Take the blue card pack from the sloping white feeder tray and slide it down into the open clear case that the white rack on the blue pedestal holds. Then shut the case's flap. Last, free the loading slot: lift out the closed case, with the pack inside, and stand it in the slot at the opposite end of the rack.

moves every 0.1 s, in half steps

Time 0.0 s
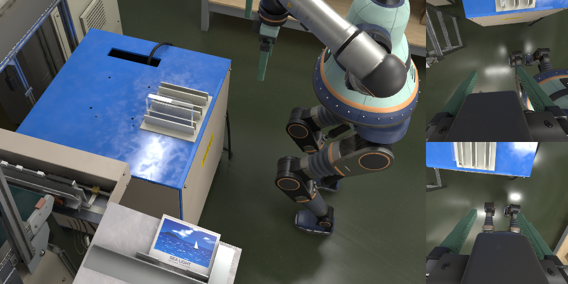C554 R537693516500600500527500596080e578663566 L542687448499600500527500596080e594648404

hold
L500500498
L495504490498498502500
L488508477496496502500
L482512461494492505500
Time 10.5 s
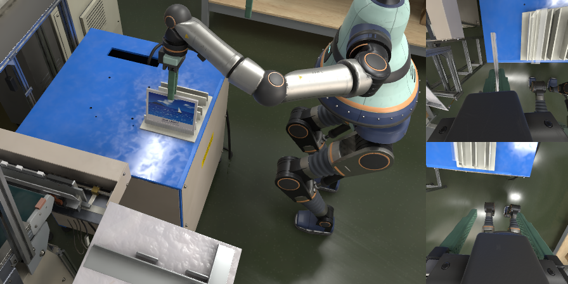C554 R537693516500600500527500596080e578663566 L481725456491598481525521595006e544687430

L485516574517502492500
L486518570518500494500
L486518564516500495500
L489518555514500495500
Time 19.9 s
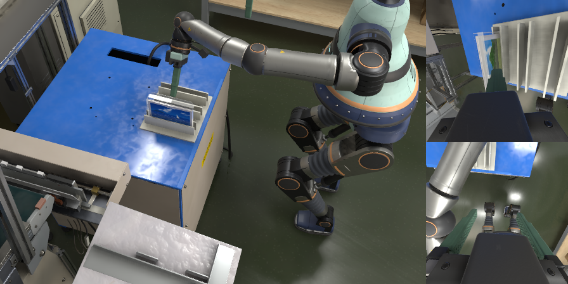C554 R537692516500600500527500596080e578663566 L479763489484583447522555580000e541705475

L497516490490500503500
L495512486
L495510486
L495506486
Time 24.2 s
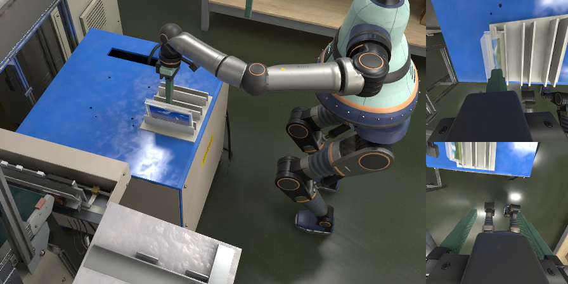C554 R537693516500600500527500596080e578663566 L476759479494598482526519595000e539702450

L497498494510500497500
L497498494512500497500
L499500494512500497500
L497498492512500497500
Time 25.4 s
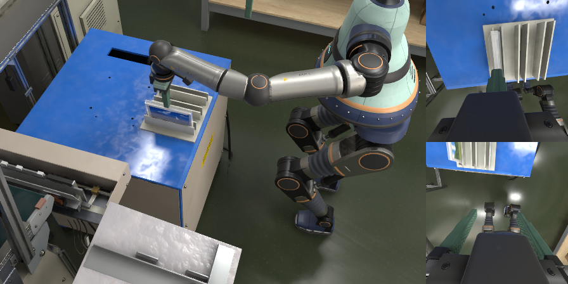C554 R537693516500600500527500596080e578663566 L475759476501600509527491596000e540703443

L500502496506500497500
hold
L500500500502500500500
hold
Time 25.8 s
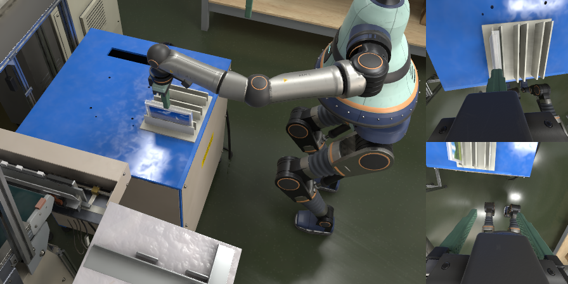C554 R537693516500600500527500596080e578663566 L475760475502599512527488596000e540704443

hold
hold
L500502500
L500506500
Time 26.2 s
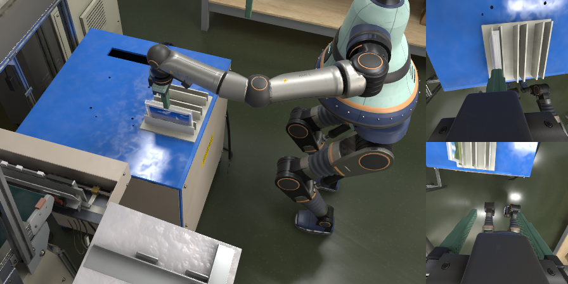C554 R537693516500600500527500596080e578663566 L475760475502599512527488596000e540704443

L500506500
L500506500
hold
L500504502
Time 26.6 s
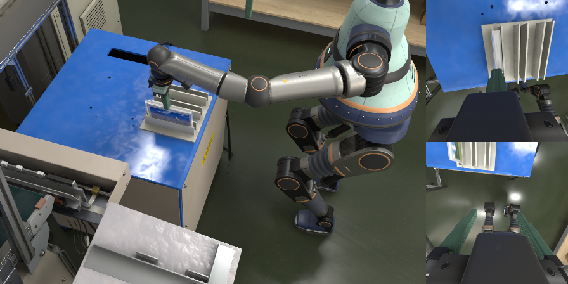C554 R537693516500600500527500596080e578663566 L475761475502599512527488596000e540704443

L500504502
hold
L500502500
L500504500
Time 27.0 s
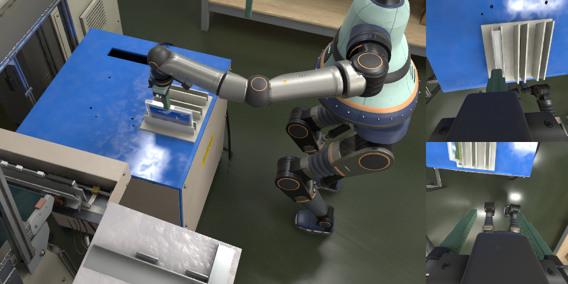C554 R537692516500600500527500596080e578663566 L475761475502599512527488596000e540704443

hold
L500504500
L500504500
hold
L500506500
hold
L500508500
hold
L500500500
hold
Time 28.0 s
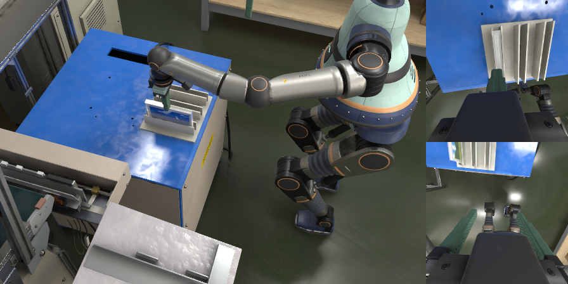C554 R537693516500600500527500596080e578663566 L475762475502599512527488596000e540705443

hold
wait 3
L500498500
L500494500
L500490502
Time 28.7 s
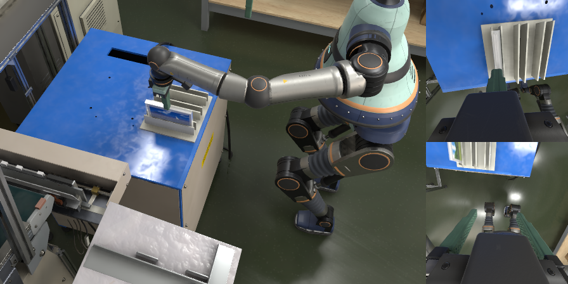C554 R537693516500600500527500596080e578663566 L475761475502599512527488596000e540704443

L500488504
hold
hold
hold
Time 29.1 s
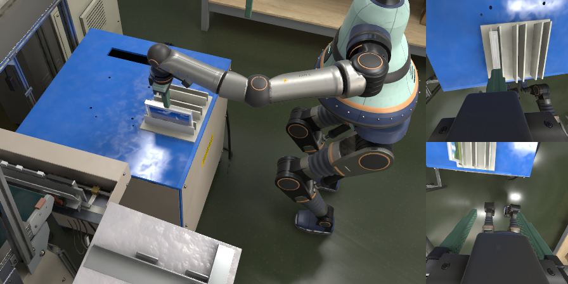C554 R537693516500600500527500596080e578663566 L475760476502599512527488596000e540704443

L500500500500500500536
hold
hold
hold
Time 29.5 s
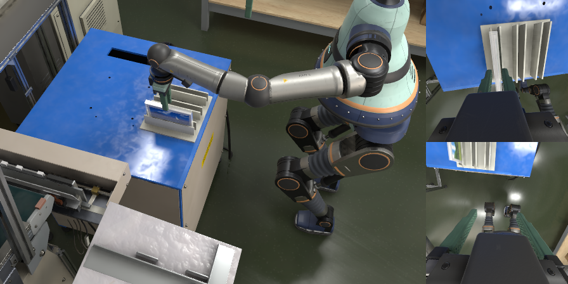C554 R537693516500600500527500596080e578663566 L475760476502599512527488596024e540704443

hold
hold
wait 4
L500502500
L500506500
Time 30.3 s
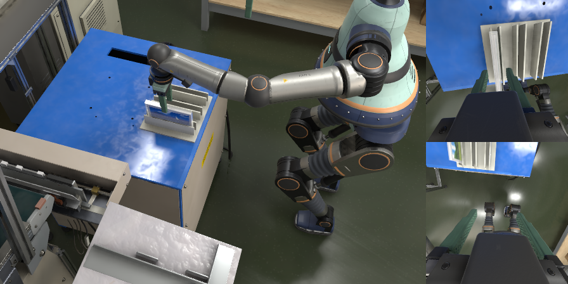C554 R537693516500600500527500596080e578663566 L475760476502599512527488596036e540704443

L502510500
L502514502
L500520502
L500524504
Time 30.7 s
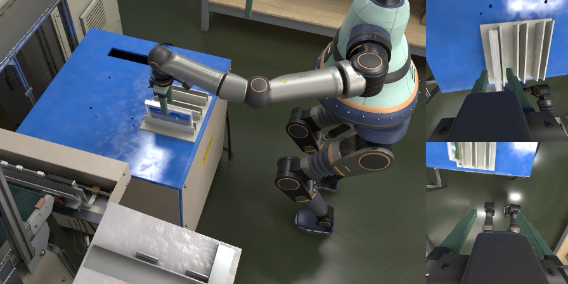C554 R537692516500600500527500596080e578663566 L475763476502599512527488596036e540705443

L500526504
L502526504
L502524504
L502518502
